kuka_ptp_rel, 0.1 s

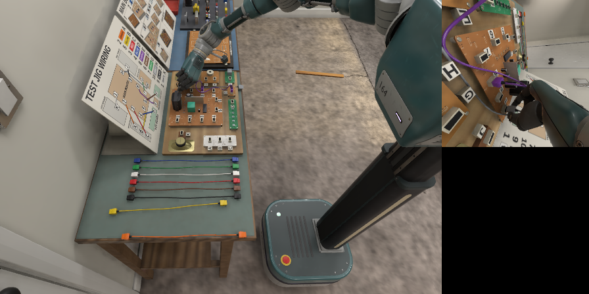R joints 63 58 -111 47 9 53 4, 585 -423 832, 70 5 -71, -3 100 5, 3, tips 16 34 124, 16 58 125, 7 45 63, -10 42 56, -22 42 51. Torso joints 780. Base. Camera 455 369 1550, -3 -57 -82, -100 3 1

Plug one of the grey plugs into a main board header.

PTP_REL {A1 -0.05, A2 -0.10, A3 0.01, A4 -0.23, A5 0.02, A6 0.13, A7 0.01}
GRIP(0.5)
